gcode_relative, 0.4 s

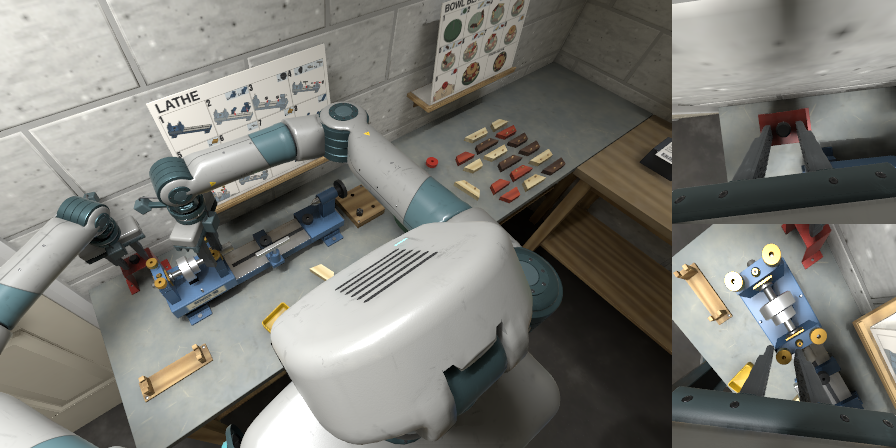R 559 79 196, 0 0 -100, 76 -65 0, 35. L 724 259 107, 21 0 -98, 3 -100 0, 41. Base. Camera 49 83 926, 47 -34 -82, -57 -82 1

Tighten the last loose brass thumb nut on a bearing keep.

T1 G91 G1 X0.0 Y0.0 Z0.0 A0.0 B0.1 C2.4 S34.6
